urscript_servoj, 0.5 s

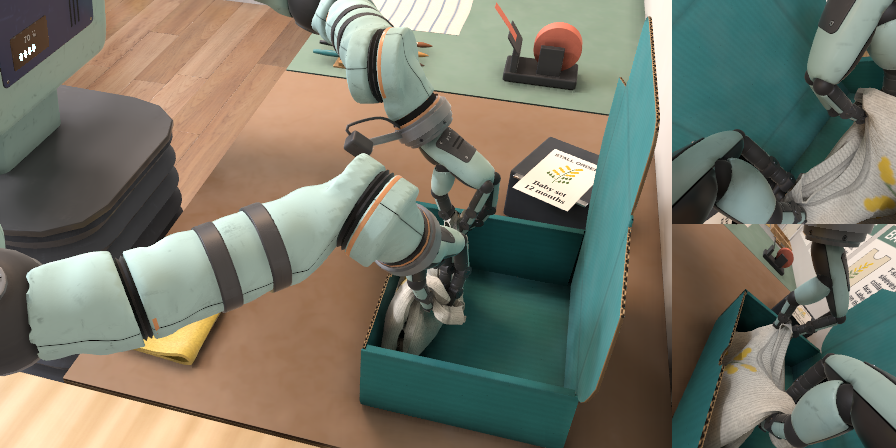R joints 63 48 -49 84 96 -65 -4, 600 -135 94, 11 0 -99, 50 87 5, 3, tips 17 31 105, 14 48 105, 4 46 105. L joints 73 19 -53 79 56 -93 85, 610 -27 108, 8 -1 -100, -99 14 -8, 4, tips 8 -22 105, 17 -38 104, 2 -41 107. Torso joints 226. Base. Camera 657 -693 642, -22 74 -63, 96 28 0
servoj([1.1056, 0.8393, -0.8466, 1.4727, 1.6796, -1.1261, -0.0696]) # right
rq_move(246) # right
set_thumb([0.017, 0.031, 0.105]) # right
set_index([0.014, 0.048, 0.105]) # right
set_middle([0.004, 0.046, 0.105]) # right
servoj([1.2710, 0.3368, -0.9190, 1.3752, 0.9721, -1.6221, 1.4775]) # left
rq_move(241) # left
set_thumb([0.008, -0.022, 0.105]) # left
set_index([0.017, -0.038, 0.104]) # left
set_middle([0.002, -0.041, 0.107]) # left
set_torso([0.226])
set_base([0.000, 0.000, 0.0000])

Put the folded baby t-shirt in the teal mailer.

servoj([1.1431, 0.7423, -0.8314, 1.2636, 1.6902, -1.1020, -0.2292]) # right
rq_move(255) # right
set_thumb([0.015, 0.054, 0.094]) # right
set_index([0.016, 0.032, 0.099]) # right
set_middle([0.004, 0.038, 0.102]) # right
servoj([1.2889, 0.2983, -0.9402, 1.2021, 0.8826, -1.4378, 1.3714]) # left
rq_move(255) # left
set_thumb([0.015, -0.051, 0.095]) # left
set_index([0.016, -0.026, 0.098]) # left
set_middle([0.004, -0.031, 0.100]) # left
set_base([0.000, 0.000, -0.0001])
